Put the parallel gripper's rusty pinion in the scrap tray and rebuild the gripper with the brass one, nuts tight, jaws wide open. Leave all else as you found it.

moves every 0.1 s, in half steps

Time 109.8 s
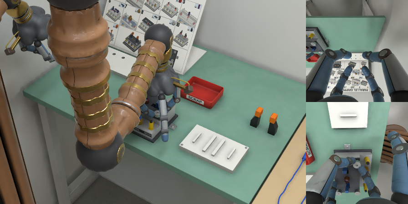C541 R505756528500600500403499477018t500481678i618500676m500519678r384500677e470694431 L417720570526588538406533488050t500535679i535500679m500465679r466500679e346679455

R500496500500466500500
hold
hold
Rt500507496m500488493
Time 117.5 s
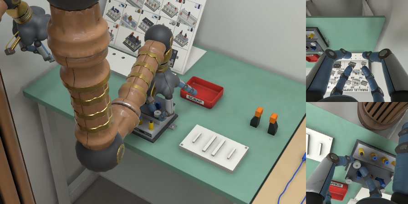C541 R505756528499600500449500586031t500475678i643500660m500525679r354500657e470694431 L417720570526588538406533488050t500535679i535500679m500465679r466500679e346679455

Ri503500497
Ri503500497
Ri505500496
R498500498500500500500t500501500i504500496m500499500
Rt500504500m500496500
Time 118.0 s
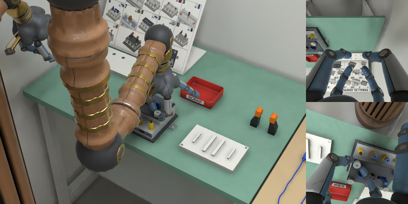C541 R505756528499600500453500588030t500475678i643500661m500525679r354500657e470694431 L417720570526588538406533488050t500535679i535500679m500465679r466500679e346679455

hold
Rt500504500m500495500
Rt500504500m500495500
Rt500502499i504500496m500496498r501500501
Rt500505497i502500499m500492495r505500504
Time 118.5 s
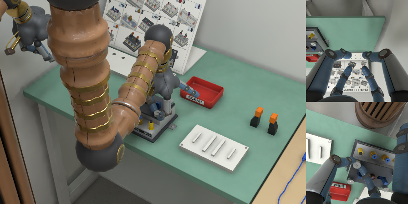C541 R505756528499600500453500588021t500480679i641500662m500520679r354500657e470694431 L417720570526588538406533488050t500535679i535500679m500465679r466500679e346679455

Rt500508495i497500502m500487492r507500506
Rt500509495i494500505r508500506
Ri492500506m500487493r508500506
Ri492500506r508500506
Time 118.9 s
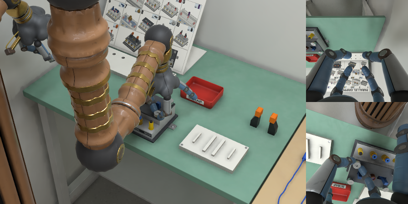C541 R505756528499600500453500588019t500481678i637500665m500519678r363500665e470695431 L417720570526588538406533488050t500535679i535500679m500465679r466500679e346679455

Rr508500505
Ri498500501r508500505
R500496498500484500500r508500505
R500496500500462500500r508500505
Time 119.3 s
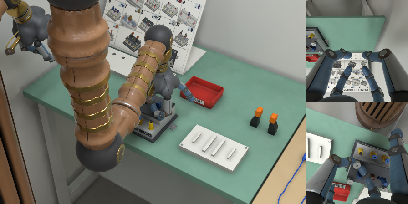C541 R505756528499600500452500588019t500481678i626500673m500519678r371500670e470694431 L417720570526588538406533488050t500535679i535500679m500465679r466500679e346679455

R500496500500438500500r509500505
R500496498502418500500
R500496498502406500500i505500497m501488494r506500503
R500496500500404500500
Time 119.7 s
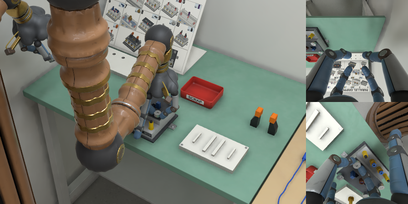C541 R505756528499600500414499552018t500481678i624500674m499519678r380500675e470694431 L417720570526588538406533488050t500535679i535500679m500465679r466500679e346679455

R500496500500406498500
R498496500502406498500
R498496498500422500500
R498496498500442500500
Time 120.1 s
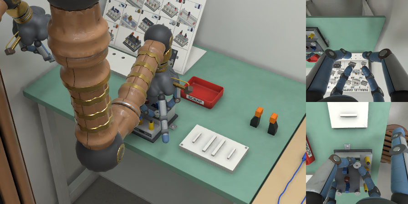C541 R505756528500600499403500477018t500481678i629500671m499519678r383500677e470694431 L417720570526588538406533488050t500535679i535500679m500465679r466500679e346679455

R498496498500466500500
hold
hold
Rm503488493r501500500
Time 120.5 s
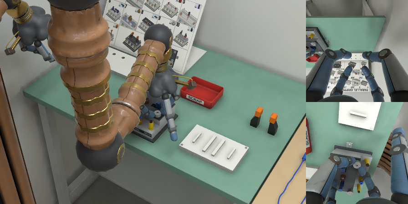C541 R505756528500600499407500462018t500481678i629500671m499519678r383500677e470694431 L417720570526588538406533488050t500535679i535500679m500465679r466500679e346678455

hold
Rt500505498m501492496
Rt500501500m500499500r499500500
Rt500499500m499501500
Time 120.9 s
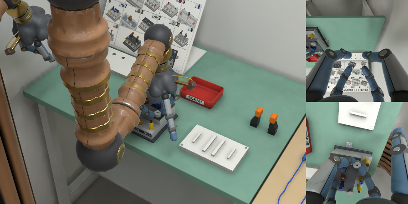C541 R505756528500600499407500463019t500480678i629500671m499519678r384500677e470694431 L417720570526588538406533488050t500535679i535500679m500465679r466500679e346678455

Rt500499499m499502499
Rt500498499m500502499
Rt500498499m500503500
Rt500498500
Ri506500496m500503501r489500494
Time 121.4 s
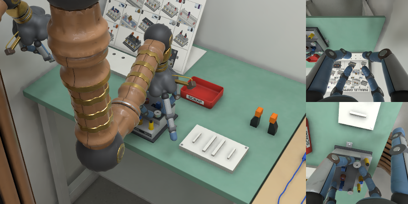C541 R504755528500600499407500463026t500477677i629500671m499523678r383500677e470694431 L417720570526588538406533488050t500535679i535500679m500465679r466500679e346679455

Rt500498501i511500491m501503501r483500490
Rt500498501r479500487
R500498498500508500500t500498501i506500495r484500489
R500498498500526500500i506500495r488500491
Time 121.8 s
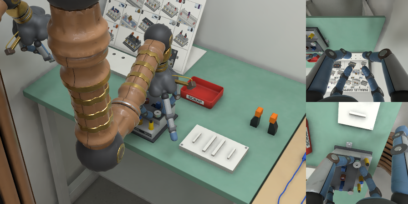C541 R505755528500600499406500465030t500475678i634500667m500525679r362500664e470694431 L417720570526588538406533488050t500535679i535500679m500465679r466500679e346679455

R500498498500548500500i513500489r493500494
R498500498500574500500r495500496
R498500500500590500500
R498500498500594500500i505500496
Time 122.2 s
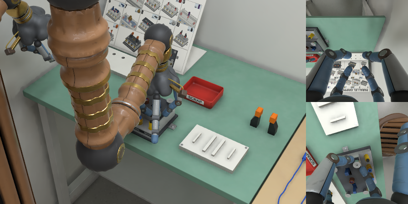C541 R504755528500600499400500507031t500475679i642500661m500525679r356500659e470694431 L417720570526588538406533488050t500535679i535500679m500465679r466500679e346679455

R500500498500594500500i504500496
R500500498500594500500i502500498
R500498498500588500500
R498498498500568500500
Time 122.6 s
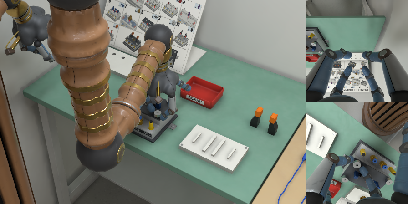C541 R505756528499600500430500572031t500475679i646500658m500525679r354500658e470694431 L417720570526588538406533488050t500535679i535500679m500465679r466500679e346679455

R498500498500544500500
R500500498500520500500
hold
hold
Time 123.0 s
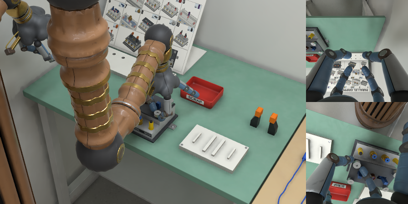C541 R505756528499600500453500588031t500475679i646500657m500525679r354500658e470694431 L417720570526588538406533488050t500535679i535500679m500465679r466500679e346679455

R498498498t500501500m500498500
Rt500505500m500495500
hold
Rt500505500m500495500
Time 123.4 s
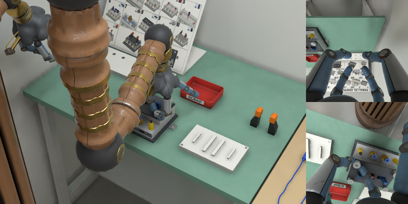C541 R504756528499600500453500588023t500479679i646500657m500521679r354500658e470694431 L417720570526588538406533488050t500535679i535500679m500465679r466500679e346679455

Rt500501499m500497499
Rt500504497i497500503m500493496r502500501
Rt500508495i493500506m500488493r506500505
Rt500510495i493500506m500486492r508500506
Rt500509496i492500506r508500506
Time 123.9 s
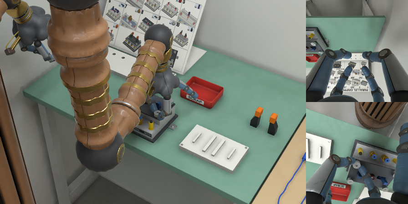C541 R504756528499600500453500588019t500480678i641500662m500519678r359500662e470694431 L417720570526588538406533488050t500535679i535500679m500465679r466500679e346679455

Ri492500506r508500506
Ri492500506r508500505
Ri492500505r508500505
Ri492500505r508500505
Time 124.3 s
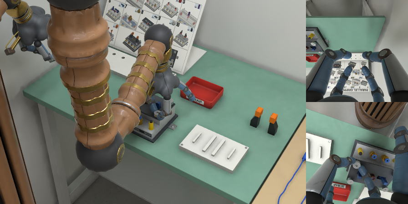C541 R504756528499600500453500588019t500481678i633500668m500519678r368500668e470694431 L417720570526588538406533488050t500535679i535500679m500465679r466500679e346679455

R500498498502484500500i492500505r508500505
R500498498502464500500i492500505r508500505
R500498500500438500500r509500504
R500496500500416500500m501487493r508500504
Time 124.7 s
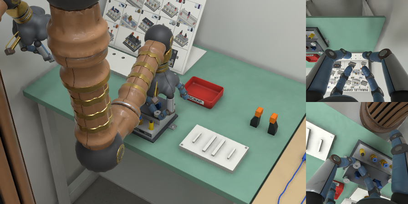C541 R504756528499600500437499577018t500481678i623500674m499519678r378500674e470694431 L417720570526588538406533488050t500535679i535500679m500465679r466500679e346679455

R500496500500408500500
R500496498500406500500
R498496498502404498500
R498496498502406498500
